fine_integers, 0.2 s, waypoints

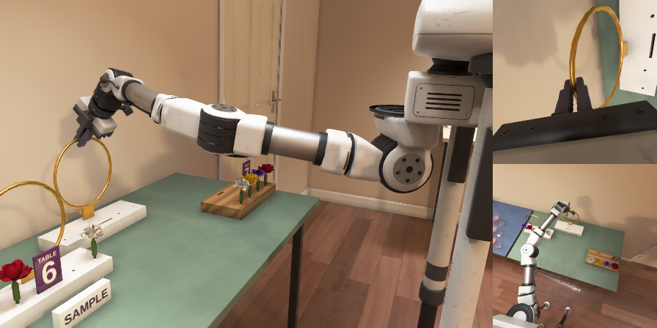R 1066 -27 1087, 67 -7 -74, -74 6 -67, 8. Base. Camera 254 848 1342, 33 -90 -27, -94 -35 2
106627,-2677,108704,-17206,18848,-7383,763,0,0,0

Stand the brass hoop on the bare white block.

106682,-2681,108326,-17205,18843,-7387,0,-3,-11,0
